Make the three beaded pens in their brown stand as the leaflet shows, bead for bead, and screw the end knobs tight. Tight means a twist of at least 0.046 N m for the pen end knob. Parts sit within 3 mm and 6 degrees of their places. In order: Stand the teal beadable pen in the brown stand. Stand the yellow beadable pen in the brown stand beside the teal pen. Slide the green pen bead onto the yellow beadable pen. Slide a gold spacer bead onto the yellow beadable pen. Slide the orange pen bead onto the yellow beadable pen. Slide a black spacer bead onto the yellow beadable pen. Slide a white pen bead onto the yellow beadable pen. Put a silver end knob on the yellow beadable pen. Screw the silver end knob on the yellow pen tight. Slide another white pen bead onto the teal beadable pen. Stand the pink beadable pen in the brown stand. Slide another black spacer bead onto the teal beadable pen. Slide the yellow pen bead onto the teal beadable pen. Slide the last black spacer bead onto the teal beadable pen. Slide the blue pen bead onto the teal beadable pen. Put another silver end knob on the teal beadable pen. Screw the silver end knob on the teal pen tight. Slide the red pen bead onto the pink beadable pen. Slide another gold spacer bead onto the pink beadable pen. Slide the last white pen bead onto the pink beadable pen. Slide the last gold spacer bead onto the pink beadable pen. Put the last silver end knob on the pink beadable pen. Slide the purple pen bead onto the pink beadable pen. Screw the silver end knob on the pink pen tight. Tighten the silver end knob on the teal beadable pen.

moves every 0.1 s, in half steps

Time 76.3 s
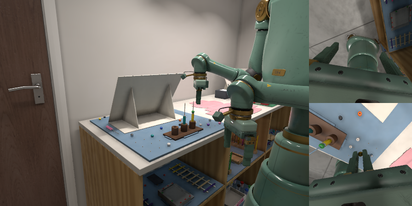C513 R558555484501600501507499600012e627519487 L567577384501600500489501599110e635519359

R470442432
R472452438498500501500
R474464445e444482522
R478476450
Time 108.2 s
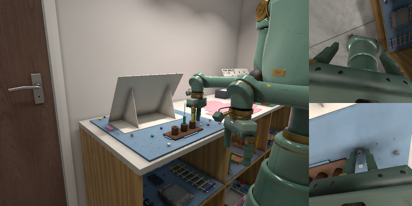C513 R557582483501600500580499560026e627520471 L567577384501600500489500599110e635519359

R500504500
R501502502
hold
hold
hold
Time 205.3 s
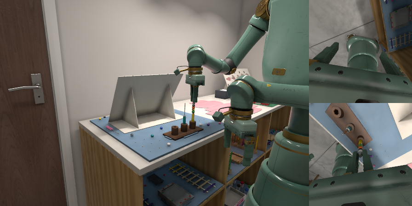C513 R547549462502600500476500597013e602507504 L567577384501600500489501599110e635519358

R500500500500560500500
R500500500500564500500
R500500500502564499500
R500500500502560499500
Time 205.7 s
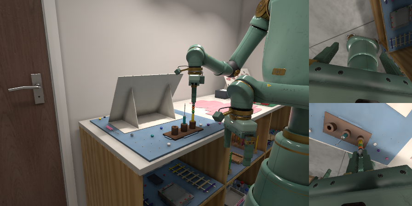C513 R548549461502600500528500596013e605510499 L567577384501600500489501599110e635519358

R502500499501560502500
R502500499501562502500
R500500500500550500500
R500500500500524500500
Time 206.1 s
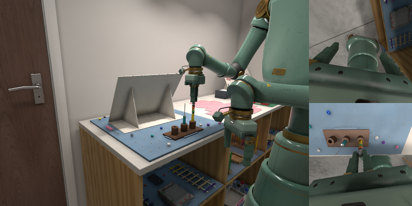C513 R548549461501600499562500578013e608513494 L567577383501600500489501599110e635519358

hold
R500498500502500499500
hold
R500500500500500500500
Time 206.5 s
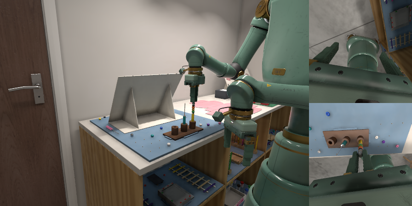C513 R548549461502600500563499578013e608513493 L567577384501600500489501599110e635519358

R500500500500500500509
hold
hold
hold
R502498499
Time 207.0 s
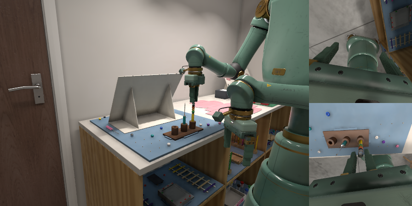C513 R548549461502600500563499578022e608513493 L567577384501600500489501599110e635519358

hold
hold
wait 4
R500500500500488500500
R500500500500464500500
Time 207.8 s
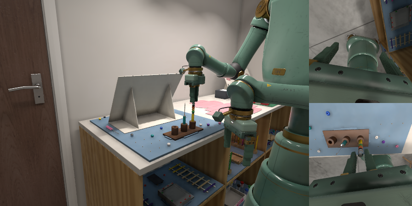C513 R548549461502600500560499580022e607513494 L567577384501600500489501599110e635519358

R500500500500446500500
R501498502500438500500
R500498500500438500500
R502498499498438501500
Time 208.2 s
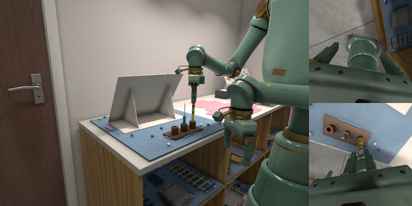C513 R548549461502600501527499596022e605511498 L567577384501600500489501599110e635519358

R502500499498438501500
R501500502500438500500
R500500500500440500500
R500498500500440500500
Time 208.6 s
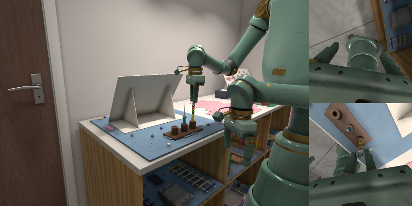C513 R547549462501600501475499597022e603508503 L567577384501600500489501599110e635519358

R500498500500440500500
R500498500500438500500
R500500500500438500500
R500500500497440499500
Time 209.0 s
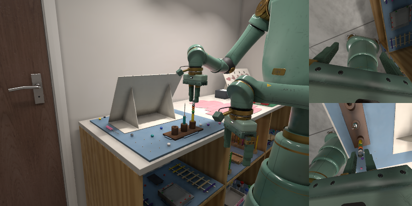C513 R546549462501600502434499575022e601506506 L567577384501600500489501599110e635519358

R500500500497438499500
R502498499500438500500
R502498499501438502500
R500500500500438500500
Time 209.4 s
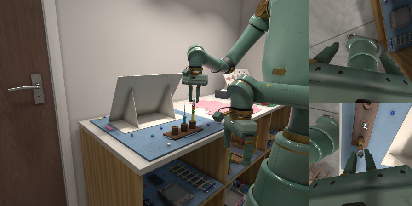C513 R546549461500600501407499538022e601506506 L567577384501600500489501599110e635519358

R500500500500438500500
R500498500500438500500
R500498500500438500500
R500500500500438500500
